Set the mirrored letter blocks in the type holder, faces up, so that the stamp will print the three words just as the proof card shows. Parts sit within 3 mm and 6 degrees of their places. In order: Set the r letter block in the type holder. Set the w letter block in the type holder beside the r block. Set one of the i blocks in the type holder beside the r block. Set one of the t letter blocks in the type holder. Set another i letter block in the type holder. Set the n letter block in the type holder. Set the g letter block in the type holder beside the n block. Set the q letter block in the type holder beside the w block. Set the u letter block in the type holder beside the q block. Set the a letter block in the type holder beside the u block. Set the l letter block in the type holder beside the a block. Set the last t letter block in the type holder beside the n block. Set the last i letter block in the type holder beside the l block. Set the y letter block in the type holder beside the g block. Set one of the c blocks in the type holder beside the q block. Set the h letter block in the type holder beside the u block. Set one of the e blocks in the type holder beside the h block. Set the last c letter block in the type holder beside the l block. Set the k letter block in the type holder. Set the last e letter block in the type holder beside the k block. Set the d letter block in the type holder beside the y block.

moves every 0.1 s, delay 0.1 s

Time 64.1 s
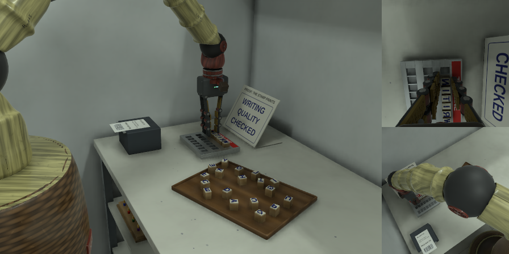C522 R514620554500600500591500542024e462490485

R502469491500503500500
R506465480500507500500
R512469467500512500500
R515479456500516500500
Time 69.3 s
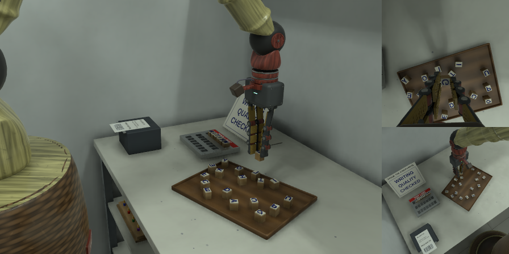C522 R541604481501600500546499411019e471465444

R480495550501531500500
R480497550501531500500
R481498551501531500500
R480499551500532500500
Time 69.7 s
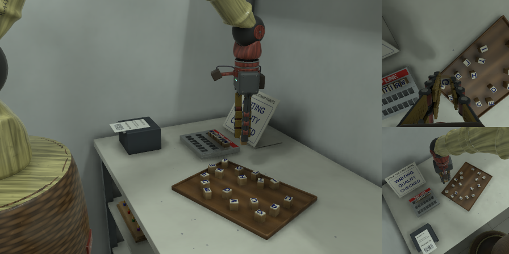C522 R533603503501600499502499400019e467466455

R480499551500532500500
R481498550500531500500
R481499549500530500500
R482500547500529500500
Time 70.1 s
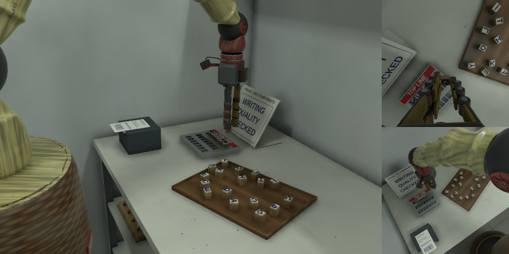C522 R525603525500600498457498410019e464471467

R483501545500528501500
R484503541500526501500
R485505538500524500500
R486508533501521500500
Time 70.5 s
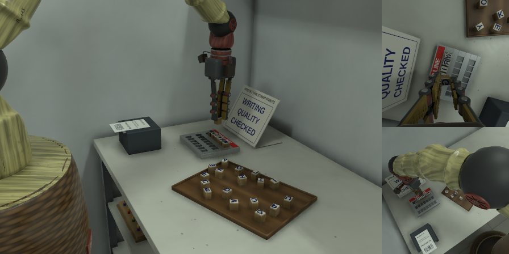C522 R518604545498600497425496434019e462479478

R488510529501518501500
R492514519501513501500
R495516511500508501500
R498513504
